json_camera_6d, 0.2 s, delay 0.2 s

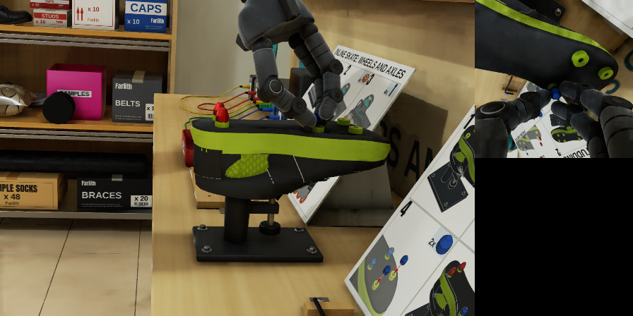R 104 -63 833, 39 92 -7, 80 -30 51, 5, tips 0 -16 176, 15 17 178, -15 7 177. Base. Camera 359, 7 -96 -26
{"arm": {"position": [0.104, -0.063, 0.833], "rotation": [-0.451, 0.259, 0.854, 0.802, -0.304, 0.515], "gripper": 0.005, "thumb": [0.000, -0.016, 0.176], "index": [0.015, 0.017, 0.178], "middle": [-0.015, 0.007, 0.177]}, "base": [0.000, 0.000, 0.000]}

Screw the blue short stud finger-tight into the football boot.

{"arm": {"position": [0.105, -0.064, 0.833], "rotation": [-0.452, 0.257, 0.854, 0.801, -0.303, 0.516], "gripper": 0.000, "thumb": [0.000, -0.011, 0.174], "index": [0.015, 0.010, 0.176], "middle": [-0.015, 0.006, 0.177]}, "base": [0.000, 0.000, 0.000]}
